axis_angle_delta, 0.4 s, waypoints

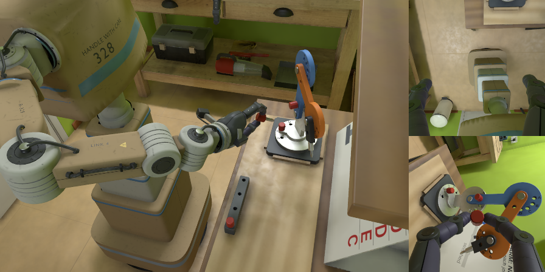R 540 -149 223, 38 84 -40, 33 28 90, 16, tips 0 -16 147, 0 16 147. L 392 118 363, 0 0 -100, 0 -100 0, 126, tips 0 75 146, 0 -74 147. Base. Camera 633 -709 788, -26 62 -74, 95 29 -9

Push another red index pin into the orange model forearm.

right position: 2.1 5.9 3.9; rotation: -0.01 -0.90 0.44 25.2; gripper: 0.1; thumb: 0.0 0.4 -0.2; index: 0.0 -0.6 -0.2
left position: 0.0 0.0 0.0; rotation: -0.93 0.34 0.12 0.1
base: 0.0 0.0 0.0
